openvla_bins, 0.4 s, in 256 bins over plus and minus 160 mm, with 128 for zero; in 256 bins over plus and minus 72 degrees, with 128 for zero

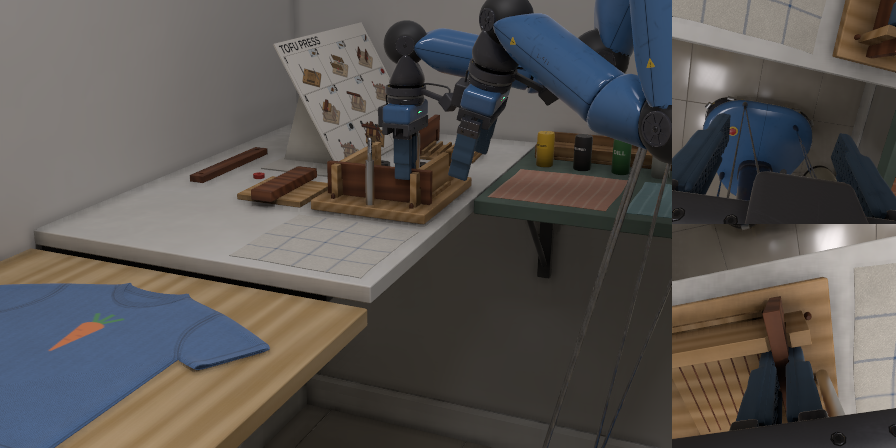R 122 -93 1624, 2 95 31, -44 28 -85, 11. L 204 -102 1407, -15 83 53, 42 -44 80, 94. Base. Camera 506, -1 -95 -32

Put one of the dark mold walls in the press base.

128 129 128 128 128 128 0 128 128 128 128 128 128 255 128 128 128
